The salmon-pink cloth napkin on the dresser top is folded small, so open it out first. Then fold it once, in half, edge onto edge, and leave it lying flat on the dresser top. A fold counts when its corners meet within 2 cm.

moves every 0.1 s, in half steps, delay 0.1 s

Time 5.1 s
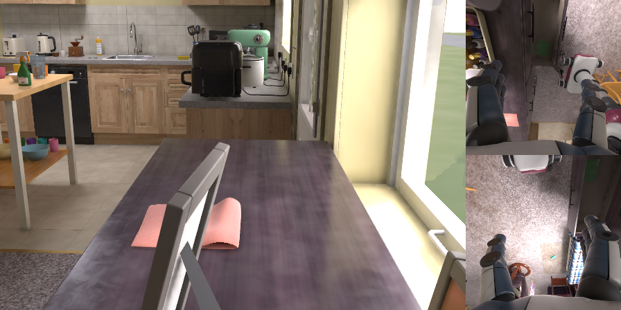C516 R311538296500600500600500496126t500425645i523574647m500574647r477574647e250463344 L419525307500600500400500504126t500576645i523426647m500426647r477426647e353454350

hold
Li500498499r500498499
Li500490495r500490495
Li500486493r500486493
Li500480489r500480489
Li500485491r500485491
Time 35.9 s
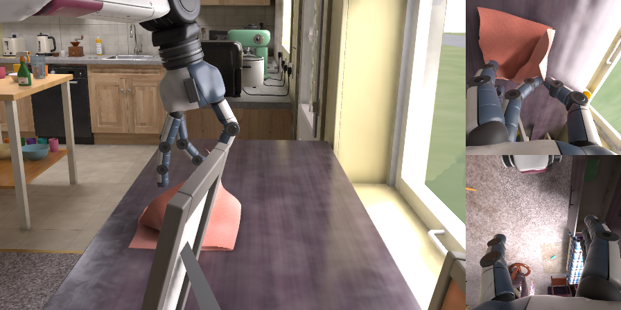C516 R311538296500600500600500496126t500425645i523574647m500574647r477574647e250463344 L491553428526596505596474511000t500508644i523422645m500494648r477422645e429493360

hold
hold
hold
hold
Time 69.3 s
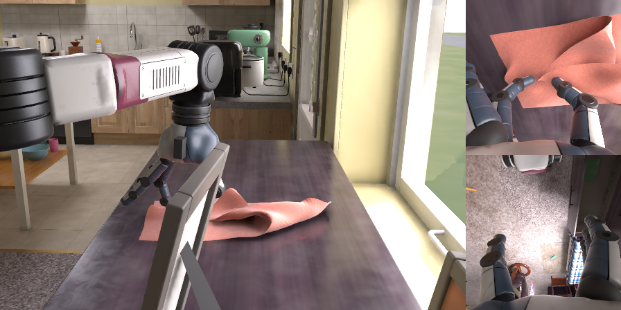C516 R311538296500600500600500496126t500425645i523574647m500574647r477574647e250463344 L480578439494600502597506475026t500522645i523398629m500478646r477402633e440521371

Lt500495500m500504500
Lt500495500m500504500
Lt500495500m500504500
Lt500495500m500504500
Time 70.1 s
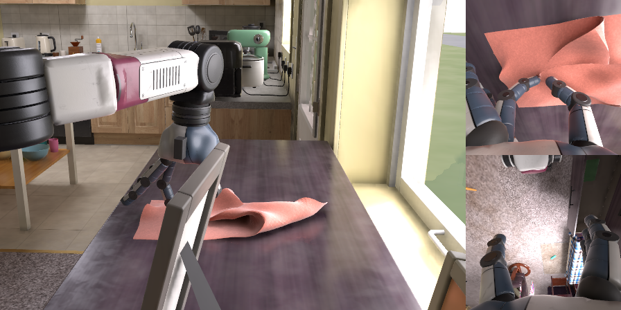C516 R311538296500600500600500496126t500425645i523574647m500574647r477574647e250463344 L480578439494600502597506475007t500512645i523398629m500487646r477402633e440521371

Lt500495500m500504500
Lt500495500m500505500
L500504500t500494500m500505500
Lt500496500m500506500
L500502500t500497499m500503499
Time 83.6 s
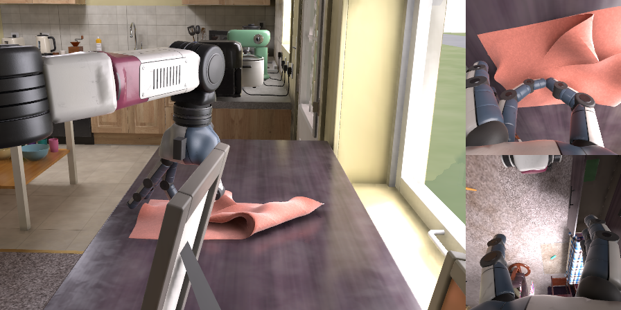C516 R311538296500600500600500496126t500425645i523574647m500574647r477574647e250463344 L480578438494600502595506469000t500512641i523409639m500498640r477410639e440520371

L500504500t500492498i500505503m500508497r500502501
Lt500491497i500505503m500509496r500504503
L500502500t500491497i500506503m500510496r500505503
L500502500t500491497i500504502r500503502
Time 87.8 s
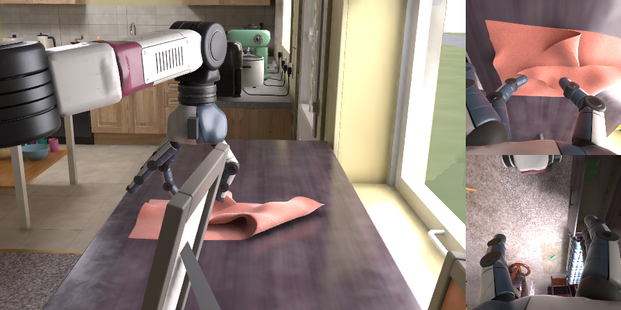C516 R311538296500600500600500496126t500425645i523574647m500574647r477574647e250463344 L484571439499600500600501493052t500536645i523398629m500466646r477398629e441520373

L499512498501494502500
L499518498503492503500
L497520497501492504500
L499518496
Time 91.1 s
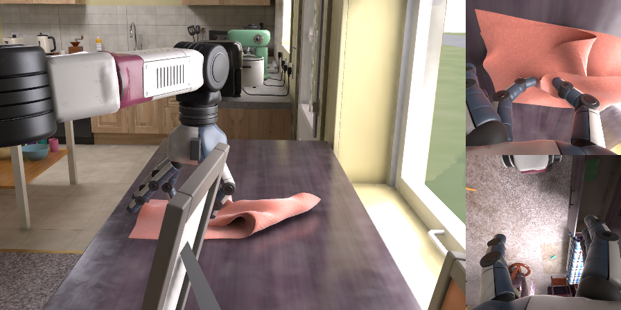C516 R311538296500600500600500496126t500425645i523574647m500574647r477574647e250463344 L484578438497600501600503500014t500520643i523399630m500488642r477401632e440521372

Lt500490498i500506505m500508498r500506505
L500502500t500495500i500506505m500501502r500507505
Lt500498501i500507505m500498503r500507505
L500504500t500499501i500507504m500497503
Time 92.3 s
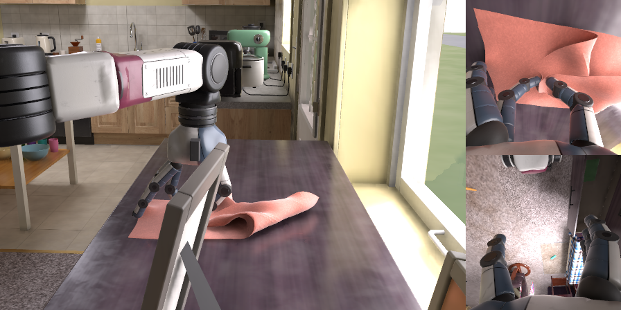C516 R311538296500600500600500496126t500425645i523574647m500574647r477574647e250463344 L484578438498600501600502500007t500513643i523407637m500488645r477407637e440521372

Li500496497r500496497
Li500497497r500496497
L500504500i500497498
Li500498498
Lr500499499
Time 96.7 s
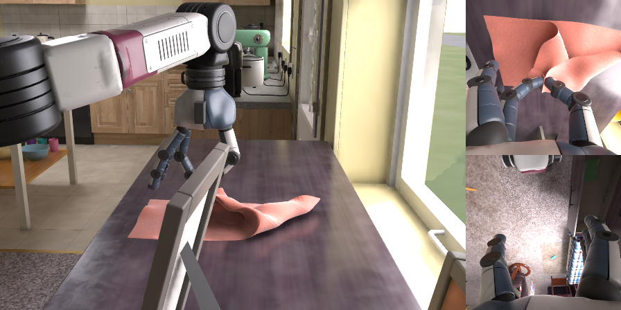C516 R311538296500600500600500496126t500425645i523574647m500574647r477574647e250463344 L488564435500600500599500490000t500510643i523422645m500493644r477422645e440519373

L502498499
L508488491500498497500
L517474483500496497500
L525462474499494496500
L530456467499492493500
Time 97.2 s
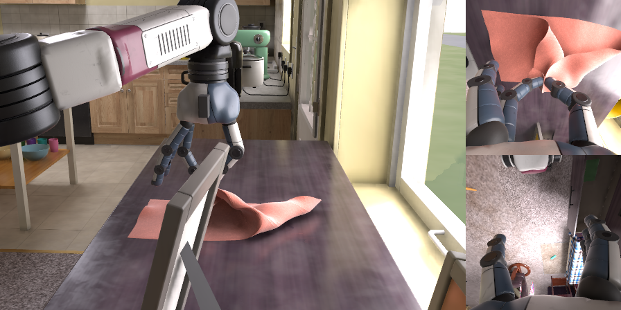C516 R311538296500600500600500496126t500425645i523574647m500574647r477574647e250463344 L490560433501600500600499491000t500510643i523422645m500493644r477422645e440519372

L536456462499492493500
L539460459498490491500
L543468458498490488500
L546476456500490487500
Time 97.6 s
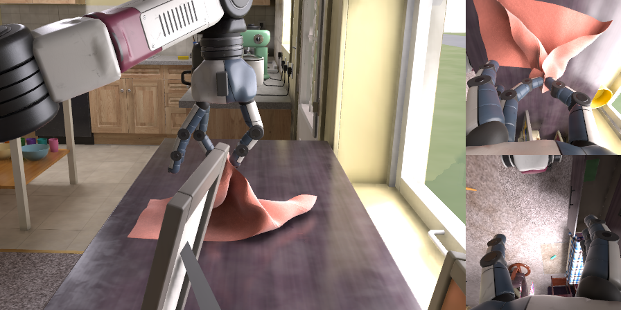C516 R311538296500600500600500496126t500425645i523574647m500574647r477574647e250463344 L498551425507600500600493498000t500510643i523422645m500493644r477422645e440517372

L548484454500490487500
L549490453498488486500
L549498453497488484500
L551504455497490484500e496504485
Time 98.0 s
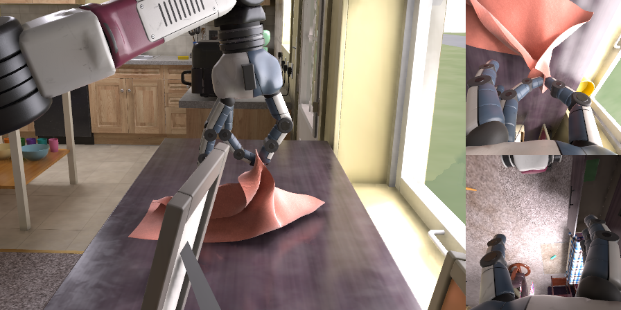C516 R311538296500600500600500496126t500425645i523574647m500574647r477574647e250463344 L508548415516599500599484507000t500510643i523422645m500493644r477422645e439516369

L549514456497492484500
L546524458498492486500
L540526464498492488500
L531524471498494488500
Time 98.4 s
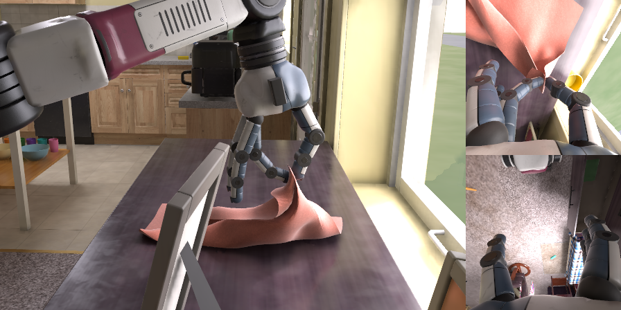C516 R311538296500600500600500496126t500425645i523574647m500574647r477574647e250463344 L518552406526597500596475513000t500510643i523422645m500493644r477422645e438516366

L523518481498496491500
L517514486499498493500
L509508492
hold
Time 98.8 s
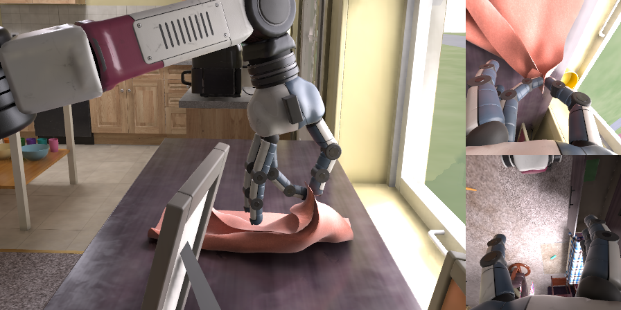C516 R311538296500600500600500496126t500425645i523574647m500574647r477574647e250463344 L523556402531595500594469516000t500510643i523422645m500493644r477422645e437517364

hold
hold
L506506492497496500500
L513512484493494498500
L517518480490492495500
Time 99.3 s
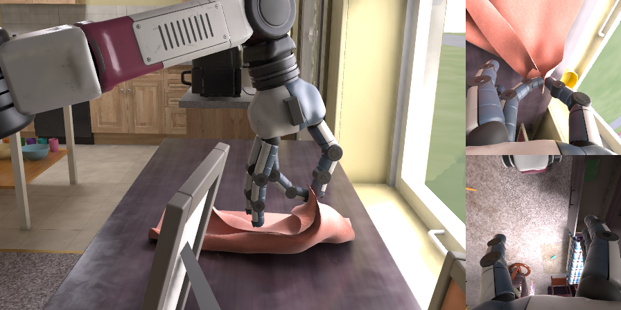C516 R311538296500600500600500496126t500425645i523574647m500574647r477574647e250463344 L524556401531595499594469517000t500510643i523422645m500493644r477422645e437517364

L520522478488492495500
L521524472488490495500
L524526472488490495500
L522526473485490494500
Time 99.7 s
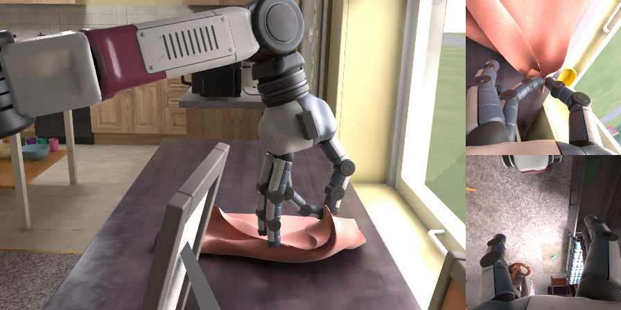C516 R311538296500600500600500496126t500425645i523574647m500574647r477574647e250463344 L528560396535594494591468525000t500510643i523422645m500493644r477422645e437518364

L519526473485492494500
L518524477486492496500
L513520481489494496500
L510514487492496496500
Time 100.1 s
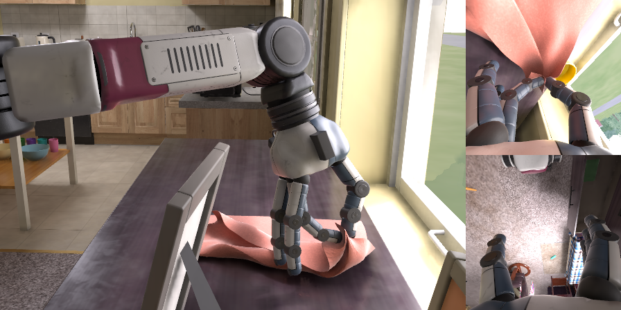C516 R311538296500600500600500496126t500425645i523574647m500574647r477574647e250463344 L532566390538591487588468534000t500510643i523422645m500493644r477422645e438518365

L507510489493496498500
L503506495
L502502499
hold
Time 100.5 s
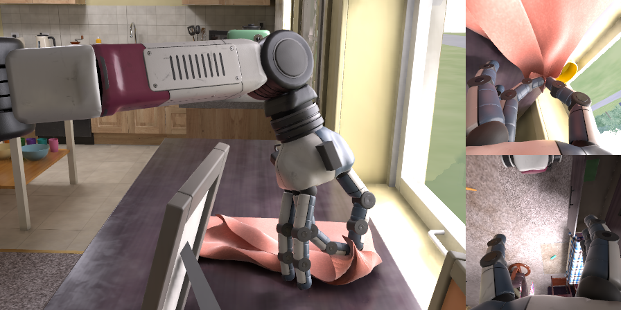C516 R311538296500600500600500496126t500425645i523574647m500574647r477574647e250463344 L534568388540590483587469539000t500510643i523422645m500493644r477422645e438518365

hold
Lt500488495m500518491
Lt500500499i500493497m500504498r500494497
Lt500525503i500483490m500476504r500486492
Lt500540503i500483489m500456503r500478486
Lt500538502i500486491m500456502r500482487
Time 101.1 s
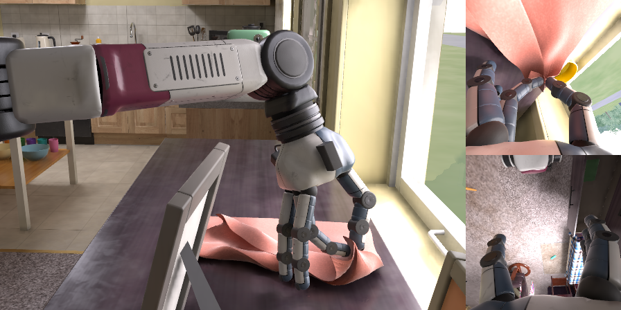C516 R311538296500600500600500496126t500425645i523574647m500574647r477574647e250463344 L534568388540590484587469539006t500514644i523416642m500491645r477417643e438518365

Lt500528499i500488491r500488491
hold
Lm500496499r500496496
Lr500498498
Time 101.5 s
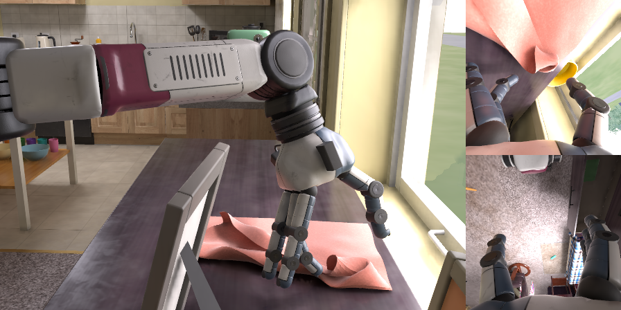C516 R311538296500600500600500496126t500425645i523574647m500574647r477574647e250463344 L534568388540590484587469539085t500551646i523399631m500448647r477400631e438518365

Lr500498498
Lr500497497
hold
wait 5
L502492499502502499500e503506500
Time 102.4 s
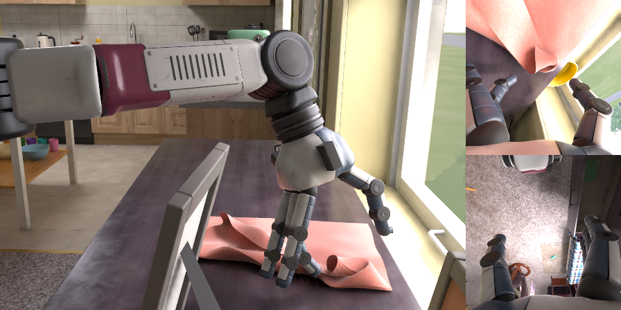C516 R311538296500600500600500496126t500425645i523574647m500574647r477574647e250463344 L534568388540590484587469539089t500554645i523398630m500447647r477399631e438518365

L502484499503504497500
L502476499504506499500
L499470498504508499500
L495464504508508501500
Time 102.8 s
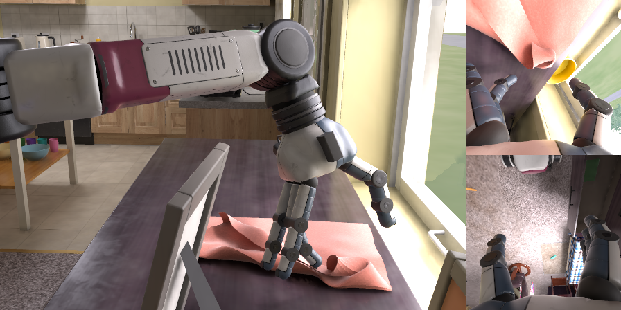C516 R311538296500600500600500496126t500425645i523574647m500574647r477574647e250463344 L534564388540590484588467535089t500554645i523398630m500447647r477399631e438518365

L488460510511510504500
L478460521514512507500
L470462530515512511500
L465472540513512512500
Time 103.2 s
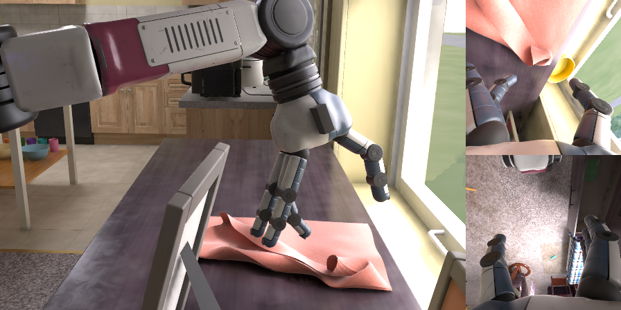C516 R311538296500600500600500496126t500425645i523574647m500574647r477574647e250463344 L531556391536593489591467525089t500554645i523398629m500447647r477399631e438516365

L462486545510512512500
L460496549509512514500e506510513
L462500551509512514500e503510513
L463504552508510512500e502506512
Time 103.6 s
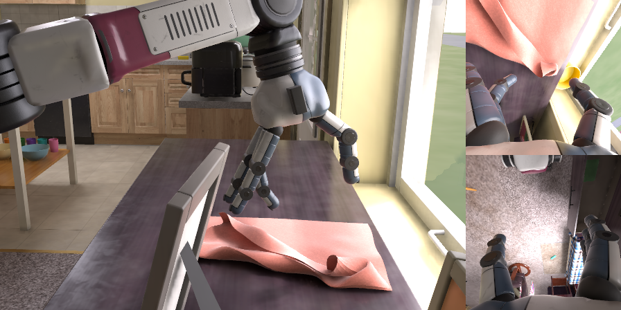C516 R311538296500600500600500496126t500425645i523574647m500574647r477574647e250463344 L522553401527596494596474514089t500554645i523398629m500447647r477399631e438516367

L462508551505510512500e502504512
L462510551505510512500e503506513
L462510551506510513500e503508513
L462512551506510513500
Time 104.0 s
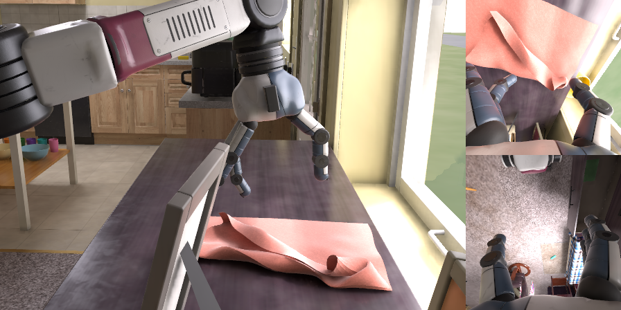C516 R311538296500600500600500496126t500425645i523574647m500574647r477574647e250464344 L514555412519598496598482506089t500554645i523398629m500447647r477399631e439517370

L463516549505510512500
L463522549505510512500
L465524548505512512500
L468524543503512510500
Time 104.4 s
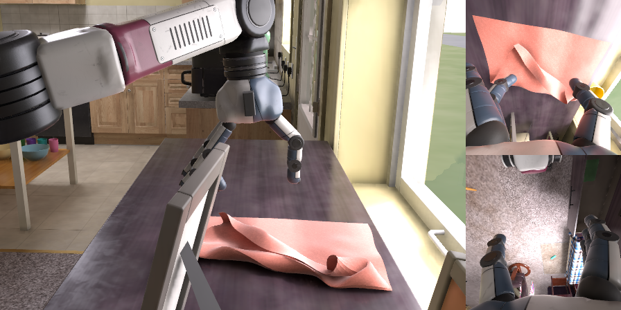C516 R311538296500600500600500496126t500425645i523574647m500574647r477574647e250463344 L506559422510599499599490498089t500554645i523398629m500447647r477399631e440518373

L471524537502510509500
L475524532502508509500
L479522528501506507500
L484518521501506507500
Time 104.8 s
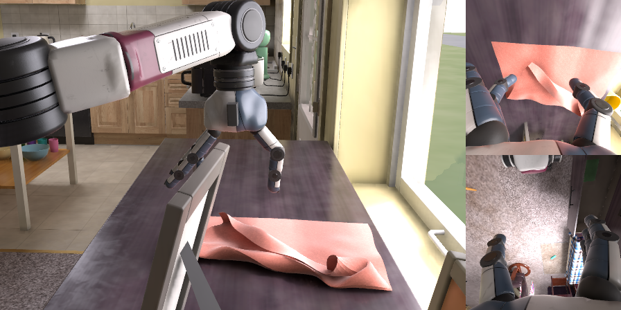C516 R311538296500600500600500496126t500425645i523574647m500574647r477574647e250463344 L500564430504600500599496491089t500554645i523398629m500447647r477399631e441520376

L487514519
L489510515501504504500
L492508509
L497504505
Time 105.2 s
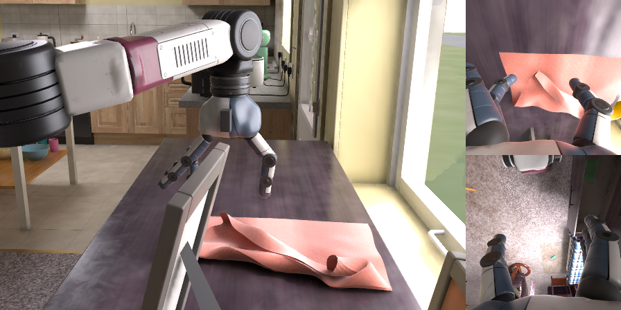C516 R311538296500600500600500496126t500425645i523574647m500574647r477574647e250463344 L497567434500600500599500487089t500554645i523398629m500447647r477399631e442521378

hold
hold
hold
L499508498
L497518500501498502500
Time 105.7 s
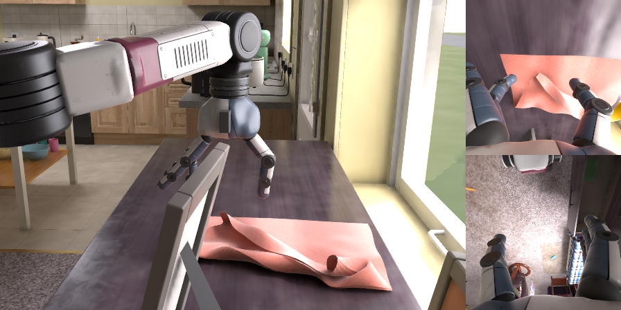C516 R311538296500600500600500496126t500425645i523574647m500574647r477574647e250463344 L497567434500600500599500487089t500554645i523398629m500447647r477399631e442521378

L497528500500496503500
L498532501500496503500
L498530501
L498522501500498500500
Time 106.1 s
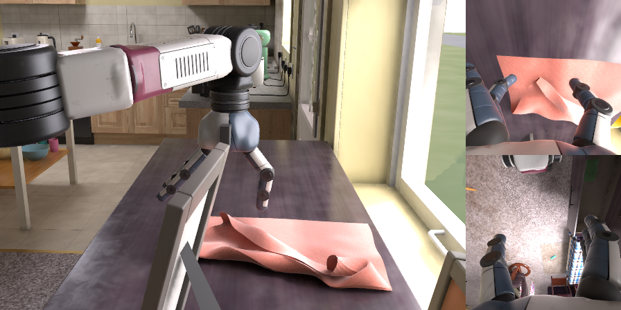C516 R311538296500600500600500496126t500425645i523574647m500574647r477574647e250463344 L497573434499600500599501489089t500554645i523398629m500447647r477399631e442521378

L499516498
L500512500
hold
L500502500
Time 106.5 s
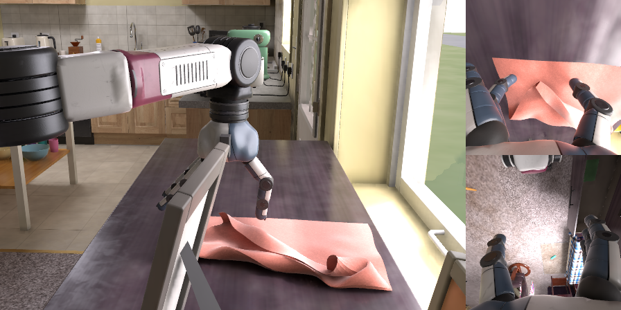C516 R311538296500600500600500496126t500425645i523574647m500574647r477574647e250463344 L496576434499600500600501490089t500554645i523398629m500447647r477399631e442521377

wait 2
L500502500
L500504500
L500506500
L500506500
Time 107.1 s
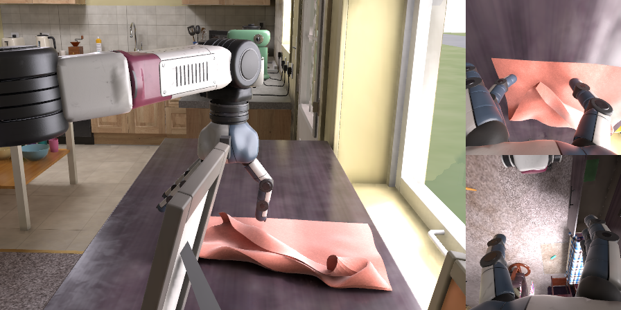C516 R311538296500600500600500496126t500425645i523574647m500574647r477574647e250463344 L496577434499600500600501490089t500554645i523398629m500447647r477399631e442521377

L500508500
L500508500
L500508500
L500506500
